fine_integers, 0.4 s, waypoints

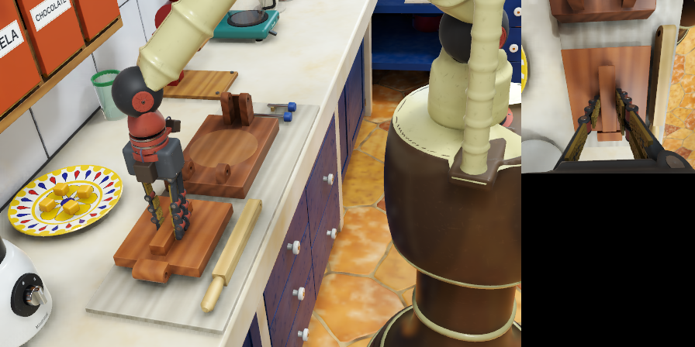R 449 511 71, 0 0 -100, -98 -21 0, 30. Camera -206 1177 800, 45 -68 -58, -87 -48 -11
44900,51107,7129,-24395,19725,-7,2960

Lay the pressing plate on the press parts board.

44967,51112,6828,-24400,19729,-12,23
